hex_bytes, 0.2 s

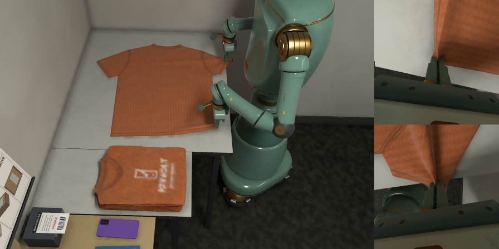R 236 1219 1534, 0 100 0, -5 0 100, 3. L 159 1223 1067, 0 100 1, -5 -1 100, 3. Base. Camera 1255, 1 76 65, 100 -2 0

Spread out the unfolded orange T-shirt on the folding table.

800800800800800800FFF800800800800800800FDB7F87FF804
